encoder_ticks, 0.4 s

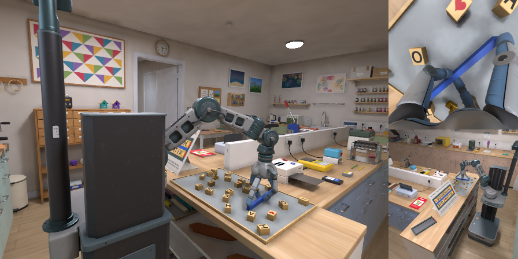R joints 129 -14 41 78 0 61 -125, -242 -552 31, 0 0 -100, 99 16 0, 11, tips 0 -16 157, 117 0 144, 0 14 157, -119 0 142. Torso joints 576. Base. Camera -711 160 417, 81 -58 -13, -58 -81 3
3511,1894,2516,2937,2050,2741,630,11,0,-16,157,117,0,144,0,14,157,-119,0,142,576,0,0,2048

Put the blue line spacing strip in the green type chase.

3529,1863,2463,2914,2050,2815,660,0,0,-14,157,115,0,145,0,11,156,-120,0,142,577,0,0,2048
